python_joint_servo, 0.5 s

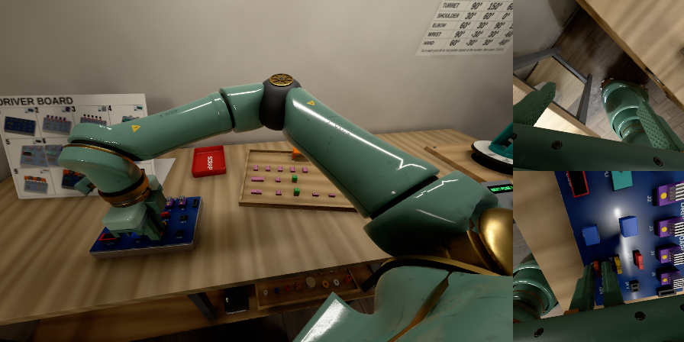R joints 115 12 -100 93 -108 98 -8, 485 -1 62, 0 0 -100, 85 -53 0, 11. L joints 146 64 -107 103 164 -136 91, 452 359 237, 0 0 -100, 0 -100 0, 110. Torso joints 229. Base. Head -38 40. Camera 182 -52 413, 61 -47 -64, -61 -79 0
right.servo_j([2.007, 0.206, -1.752, 1.629, -1.891, 1.710, -0.145])
right.gripper.move(0.011)
left.servo_j([2.547, 1.122, -1.873, 1.796, 2.866, -2.381, 1.584])
left.gripper.move(0.110)
torso.move(0.229)
base.move(0.000, 0.000, 0.000)
head.move(-0.657, 0.696)

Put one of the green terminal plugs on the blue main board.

right.servo_j([2.083, 0.421, -1.742, 1.833, -1.870, 1.749, -0.143])
right.gripper.move(0.024)
